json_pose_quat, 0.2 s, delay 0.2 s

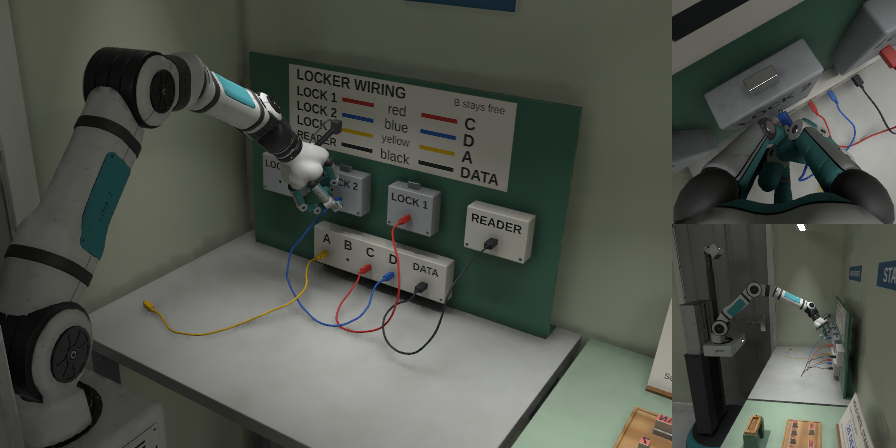R 821 50 198, 56 -32 -76, -82 -14 -55, 31, tips 0 20 121, -21 6 83, 17 19 142, -17 19 142, 11 14 100. Base. Camera -394 -711 788, 77 48 -41, 53 -85 1
{"arm": {"position": [0.821, 0.050, 0.198], "rotation": [0.085, -0.675, 0.652, -0.335], "gripper": 0.031, "thumb": [0.000, 0.020, 0.121], "index": [-0.021, 0.006, 0.083], "middle": [0.017, 0.019, 0.142], "ring": [-0.017, 0.019, 0.142], "little": [0.011, 0.014, 0.100]}, "base": [0.000, 0.000, 0.000]}

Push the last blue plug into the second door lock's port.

{"arm": {"position": [0.821, 0.050, 0.197], "gripper": 0.037, "thumb": [0.000, 0.027, 0.109], "index": [-0.020, 0.006, 0.092], "middle": [0.016, 0.021, 0.146], "ring": [-0.016, 0.021, 0.146], "little": [0.017, 0.009, 0.095]}}
